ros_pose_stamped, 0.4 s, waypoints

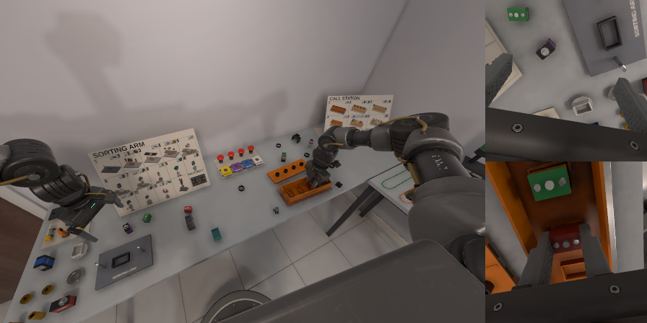R 511 -498 787, 0 0 -100, -100 -9 0, 29. L 500 341 920, 0 0 -100, -89 46 0, 110. Base. Camera 128 -24 1455, 67 -21 -71, -29 -96 0
right_pose: {position: {x: 0.5113, y: -0.4978, z: 0.7875}, orientation: {x: -0.737, y: 0.676, z: 0.001, w: 0.002}}
right_gripper: {position: 0.0290}
left_pose: {position: {x: 0.5002, y: 0.3407, z: 0.9197}, orientation: {x: 0.519, y: -0.855, z: -0.001, w: 0.000}}
left_gripper: {position: 0.1100}
base: {forward: 0.0000, left: 0.0000, turn_left: 0.000}

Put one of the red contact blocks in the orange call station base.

right_pose: {position: {x: 0.5108, y: -0.4976, z: 0.7873}, orientation: {x: -0.737, y: 0.676, z: 0.001, w: 0.002}}
right_gripper: {position: 0.0390}
left_pose: {position: {x: 0.5003, y: 0.3406, z: 0.9199}, orientation: {x: 0.519, y: -0.855, z: -0.001, w: 0.000}}
left_gripper: {position: 0.0700}
